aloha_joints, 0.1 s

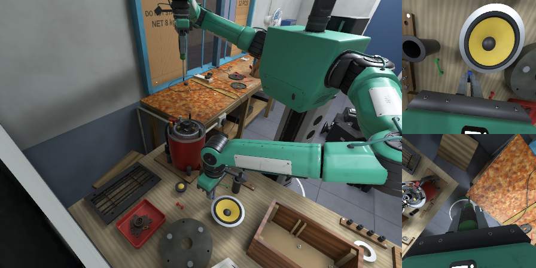R joints 115 57 -88 110 111 -107 -109, 499 -296 401, 0 0 -100, -26 -97 0, 29. L joints 86 38 -106 93 -95 71 -8, 611 202 42, 0 0 -100, 90 43 0, 9. Torso joints 601. Base. Camera 837 516 602, -39 -69 -61, -88 46 4
[1.496, 0.669, -1.850, 1.628, -1.658, 1.246, -0.146, 0.08, 2.008, 1.000, -1.540, 1.919, 1.936, -1.861, -1.908, 0.26, 0.601, 0.000, 0.000, 0.000]

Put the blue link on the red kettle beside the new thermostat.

[1.553, 0.683, -1.818, 1.663, -1.613, 1.313, -0.141, 0.00, 2.008, 1.000, -1.540, 1.919, 1.936, -1.861, -1.908, 0.00, 0.601, 0.000, 0.000, 0.000]
